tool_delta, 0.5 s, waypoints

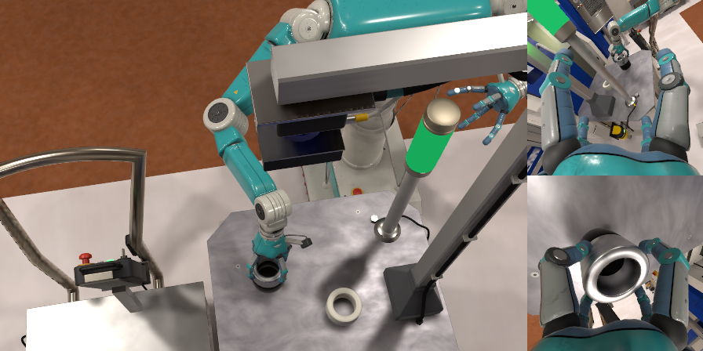R -9 1453 460, -6 92 -38, -80 -27 -54, 85, tips 0 -48 123, 48 0 123, 0 51 123, -50 0 123. L 480 1232 766, -86 18 -49, -51 -17 84, 126, tips 0 73 123, 73 0 123, 0 -73 123, -73 0 123. Camera 1537, -1 90 44, 100 2 0

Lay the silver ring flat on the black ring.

R498498504500500500507t500496500i504500500m500504500r496500500 L500500500500500500500
